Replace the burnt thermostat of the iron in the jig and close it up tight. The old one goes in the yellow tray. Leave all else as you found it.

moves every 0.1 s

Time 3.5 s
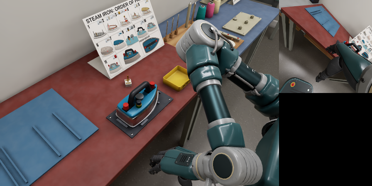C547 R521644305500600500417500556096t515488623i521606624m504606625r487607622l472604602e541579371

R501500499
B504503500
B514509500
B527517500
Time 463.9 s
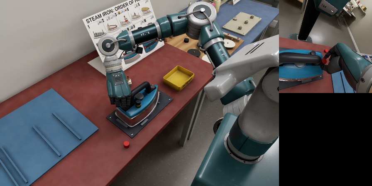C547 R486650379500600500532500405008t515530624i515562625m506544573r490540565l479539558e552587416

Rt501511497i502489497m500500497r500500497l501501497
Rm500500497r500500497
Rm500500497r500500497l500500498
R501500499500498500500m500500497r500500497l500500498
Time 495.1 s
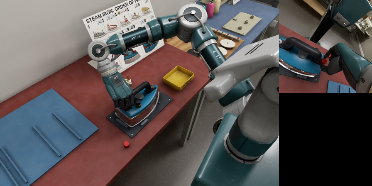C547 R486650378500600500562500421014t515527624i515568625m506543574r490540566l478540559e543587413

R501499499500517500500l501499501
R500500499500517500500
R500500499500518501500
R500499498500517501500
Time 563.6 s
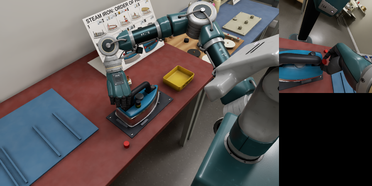C547 R486650378500600500532500405009t515528624i516560626m506543574r490540566l479540559e552586416

Rt501513497i502490496m500500497r500500497l500500497
R500499499500498500500t501511497m500500497
R500499499500491500500t501511497i502489496m500500497r500500497l501501498e493498496
R500500499500485500500t500508498i500492497m500500497r500500497l501501498
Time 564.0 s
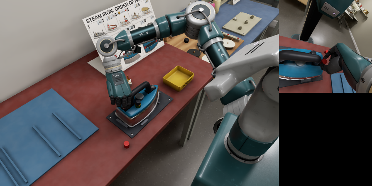C547 R486650378500600500541500409007t515530624i516560625m506543570r490540562l479540556e550586415

R500499499501483500500t500504500i500495499m500500497l500501498
R501499499500483500500m500500497r500500497l500500498
R501500499500483500500t500504499r500501498
R501500499500483500500m500501499
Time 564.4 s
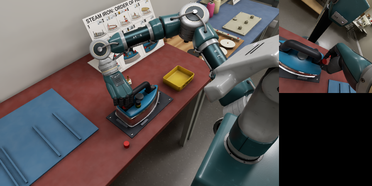C547 R486650378500600500563500422008t515529624i516560626m506544567r490541559l479540554e545587413

R500500498501483500500
R500500498501483500500
R500500498500483500500
R501500499500482500500
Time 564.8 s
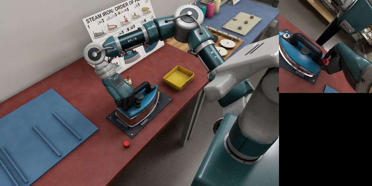C547 R486650378500600500581500441008t515529624i516560626m507544567r490541559l479540553e540587411

R500500499500482500500
R500500498501483500500
R500500498501483500500e491497493
R500500498500483500500t500505499i501494498r500501500
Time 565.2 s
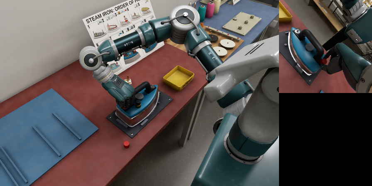C547 R487650378500600500593500464008t516530624i516560626m507544567r490541559l479540553e536586409

R500500499500483500500t500506499i501492498r500501499
R500500499500485500500t499507498i501491497m500500498r500501498l500501499
R500500498501491500500t500508498i502490497
Rt500509497i502489496m500500497r500501498l500501498
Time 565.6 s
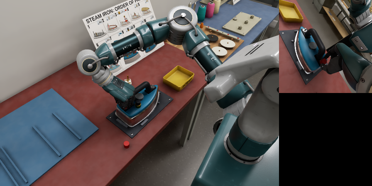C547 R487650378500600500598500481007t516530624i516560626m507545565r490542558l478541552e534586407

R500500498500500500500t500510497i502488496
R500500499r500501498
R500499499i502489497
R500498499
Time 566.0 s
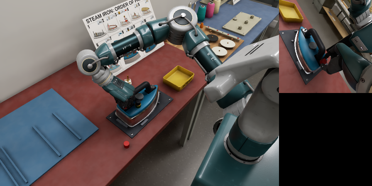C547 R487650378500600500598500481007t515530624i516560626m507545563r490543556l478542551e534586407

R500497499
Rt500509498i501488496
R500498498
R500497498
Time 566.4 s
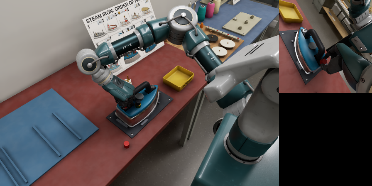C547 R486649378500600500598500481007t515530624i516560626m507545563r490543556l478542551e534586407

hold
R500497499
hold
hold
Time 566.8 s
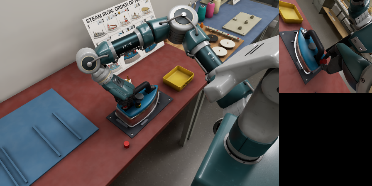C547 R486649378500600500598500481007t515530624i516560626m507545563r490543556l478542551e534586407

hold
R500495499e500494497
R499490498
R497485495500501500500t501508498i501490497e499485491
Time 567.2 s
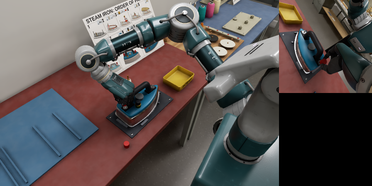C547 R486646378500600500598500481007t515530624i516560626m507545563r490543556l478542551e534583406

R495484491500503500500t501505499i501494498
R490490483501506500500t501504499i501495498m500500501r500499501l500499501
R486498476501509500500t500504499m500500502r500499502l500499502
R483503473500510500500m500500503r500499503
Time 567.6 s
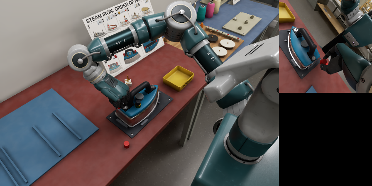C547 R481643371500600501596500471008t515529624i516560625m507544565r490542558l478541552e530580401

R483506473500510500500l501500502
R486513477500510500500
R489520482500509500500e487508493
R494526489500506500500t500506499
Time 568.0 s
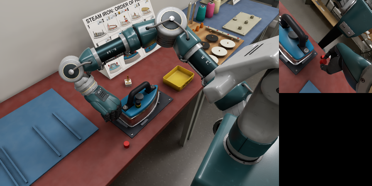C547 R475650362501600501591500458008t515529624i516560625m507544566r490542559l479541554e523582397

R498529494500504501500t500505499
R500531497500503501500i500496499e495520507
R501530498500503500500i500495499
R501526499500503500500
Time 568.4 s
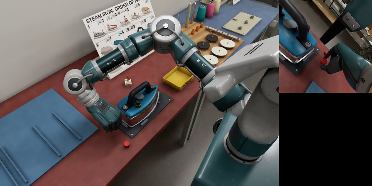C547 R475663361501600501588500453008t515529624i516560625m507544566r490542559l479541554e521590399

R501521499
R500516498500502501500
R500512498
R500506499
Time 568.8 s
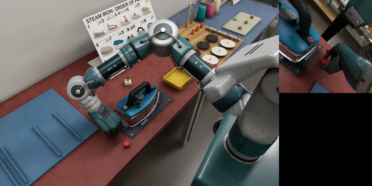C547 R475669361500600501587500451008t515529624i516560625m507544566r490542559l479541554e520594400

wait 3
R501500499
R501502499
R500502498
R500502498
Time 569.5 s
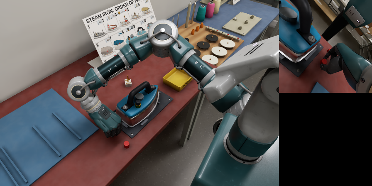C547 R475670361500600501587500451008t515529624i516560625m507544566r490542559l479541554e520594400

R500502498
R501503499
hold
R500502499
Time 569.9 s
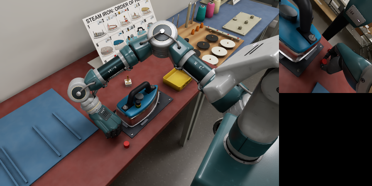C547 R475671361500600501587500451008t515529624i516560625m507544566r490542559l479541554e520595400

R500502499
R500502499
R500502499
R500503499
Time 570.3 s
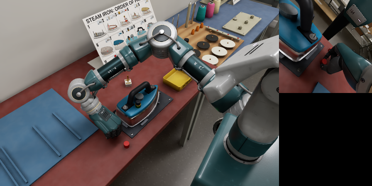C547 R475672361500600501587500451008t515529624i516560625m507544566r490542559l479541554e520595400

R500503499
R500499499t500506498i501494498
Rt500506499
Rr500500499l500500499
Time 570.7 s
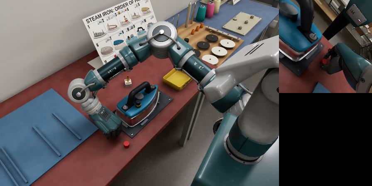C547 R475672361500600501587500451008t515529624i516560625m507544566r490542559l479541554e519595400

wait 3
Rt500504499i500497499
Rt500501500i500499500
Rt500499500i500501500
Rt500498500i500501500
Rt500498500i500502500
Rt500497500i500503500
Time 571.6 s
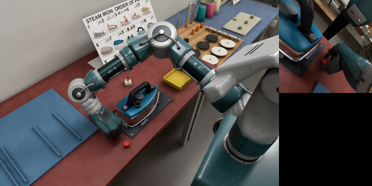C547 R475672361500600501587500451011t515527625i516562625m507545566r490542558l479541553e519595400

Rt500493500i500508500m500500502r500500502l500500502
Rt500492500i499511500r500499505l500500503
Rm500500502
Rt500498500m500500502r500499505
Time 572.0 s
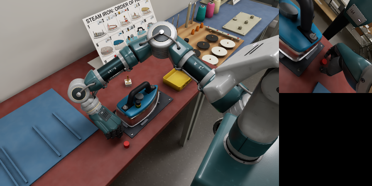C547 R475672361500600501587500451025t515519625i515573625m507544569r490541563l478541556e519595400

Rm500499505r500500502l500500502
Rr500500502
Rm500500504
Rl501498502
hold
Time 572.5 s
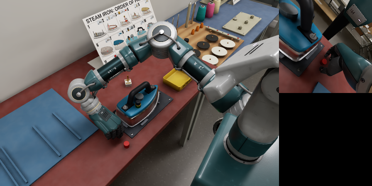C547 R475672361500600501587500451025t515519625i515574625m507544574r490540566l479539559e519595400

Rl500499502
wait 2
R501495498
R500488498500499500500
R500480499500498500500
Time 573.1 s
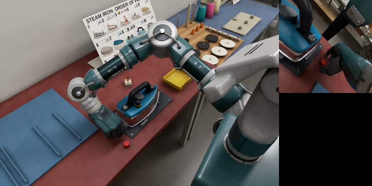C547 R475670361500600500588500452025t515519625i515574625m507544574r490540566l478539560e520594400

R501474500500496500500
R500469500500491500500
R500469500500486500500
R500474499500484500500
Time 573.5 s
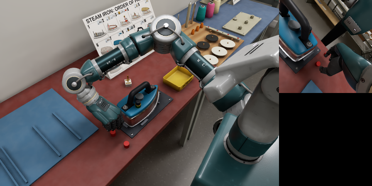C547 R475658362500600500593500463025t515519625i515574625m507544574r490540566l478539560e521589398

R500479499500483499500
R500482500501482499500
R500483501501482500500
R501484501500482500500
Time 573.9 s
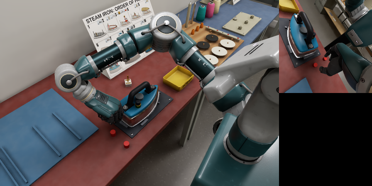C547 R475649362500600500599500489025t515519625i515574625m507544574r490540566l478539560e520585395

R501484500500482500500e499490492
R500484500501482500500
R499484500501481500500e500486490
R501484501500481500500e502481488
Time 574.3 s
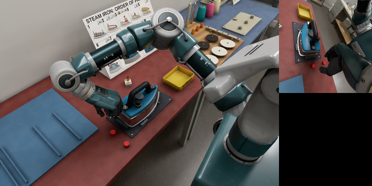C547 R475642363500600500599500517025t515519625i515574625m507544574r490540566l478539560e520580391

R502485501500482500500e505479488
R503486502500483500500e506480490
R503488503501482500500
R503489504501482500500e508486494
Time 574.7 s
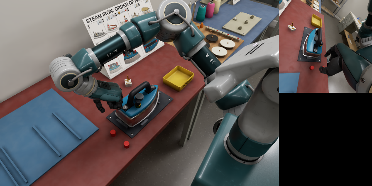C547 R476636364500600500590500543025t515519625i515574625m507544574r490540566l478539560e523571388

R503490504500482500500e510484493
R504491504500482500500
R505492505500482500500
R506494506501482500500e511493505
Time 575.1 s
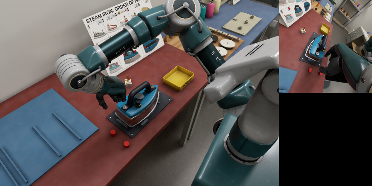C547 R477633367500600500575500566025t515519625i515574625m507544574r490540566l478539560e527566387

R506495506501482500500e513489501
R507496505500482500500e516486499
R507496506500482500500e518484498
R508496508500482500500e519485499
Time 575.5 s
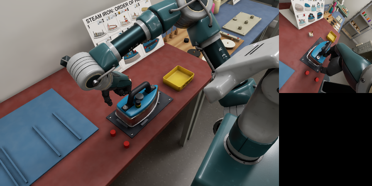C547 R480631370500600500554500584025t515519625i515574625m507544574r490540566l478539560e534560387

R508497508500482500500
R508498508500482500500
R509498509501482500500
R509498508501482501500
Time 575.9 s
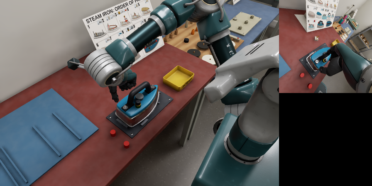C547 R484630375500600500529500596025t515519625i515574625m507544574r490540566l478539560e543558392

R509498507500482500500e522501513
R509499508500482500500
R509499508500482500500
R509499508500482500500
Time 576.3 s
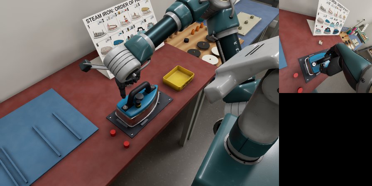C547 R487630379500600500502500600025t515519625i515574625m507544574r490540566l478539560e553559398

R509499508500482500500
R509498509501482500500
R508498509501482500500
R508499508500482500500
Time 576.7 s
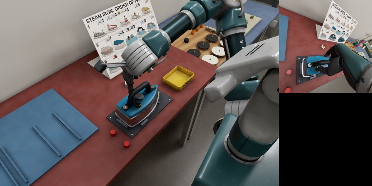C547 R491629383500600500475500597025t515519625i515574625m507544574r490540566l478539560e564564405

R509499508500482500500
R509498509500483501500
R509498509500483501500
R509499508500482500500
